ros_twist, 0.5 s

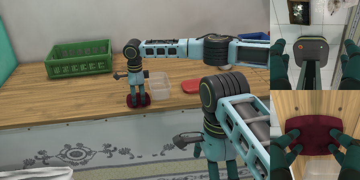R 548 -553 15, 0 0 -100, 2 -100 0, 59, tips 19 -38 131, 19 37 131, -19 37 131, -19 -36 131. L 409 -45 120, 0 0 -100, 0 -100 0, 112, tips 19 66 131, 19 -66 131, -19 -66 131, -19 66 131. Camera 571 306 581, -1 -85 -52, -99 7 -9

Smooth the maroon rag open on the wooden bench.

right_twist: {linear: {x: 0.001, y: 0.008, z: 0.000}, angular: {x: -0.01, y: 0.00, z: 0.00}}
right_gripper: {position: 0.019}
right_thumb: {thumb_x: 0.000, thumb_y: 0.049, thumb_z: -0.006}
right_index: {index_x: 0.000, index_y: -0.071, index_z: -0.014}
right_middle: {middle_x: 0.000, middle_y: -0.072, middle_z: -0.014}
right_ring: {ring_x: 0.000, ring_y: 0.073, ring_z: -0.014}
left_twist: {linear: {x: 0.000, y: 0.001, z: 0.000}, angular: {x: 0.00, y: 0.00, z: 0.00}}
left_gripper: {position: 0.112}
left_thumb: {thumb_x: 0.000, thumb_y: 0.000, thumb_z: 0.000}
left_index: {index_x: 0.000, index_y: 0.000, index_z: 0.000}
left_middle: {middle_x: 0.000, middle_y: 0.000, middle_z: 0.000}
left_ring: {ring_x: 0.000, ring_y: 0.000, ring_z: 0.000}
